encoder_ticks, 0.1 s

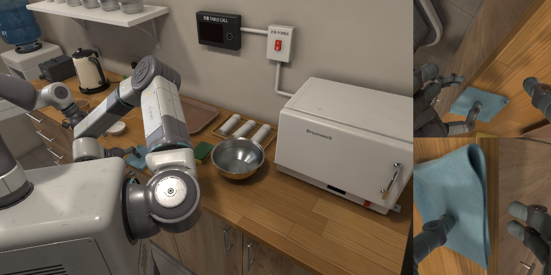R joints 119 1 -129 92 -99 78 135, 543 -62 -8, 45 -45 -77, -55 55 -63, 56, tips 0 -38 146, 12 35 147, -12 35 147. L joints 105 30 -107 71 -59 72 17, 615 65 78, -11 -35 -93, 96 -28 0, 90, tips 0 54 146, 12 -53 147, -12 -53 147. Torso joints 233. Camera -274 -305 727, 78 -6 -62, -14 -99 -8
3402,2059,575,3089,918,2931,3582,56,0,-38,146,12,35,147,-12,35,147,3239,2388,832,2852,1371,2867,2245,90,0,54,146,12,-53,147,-12,-53,147,233

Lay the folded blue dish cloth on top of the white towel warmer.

3371,1992,567,3071,855,3017,3646,41,0,-33,146,12,35,147,-12,35,147,3240,2388,832,2852,1371,2867,2245,90,0,54,146,12,-53,147,-12,-53,147,233
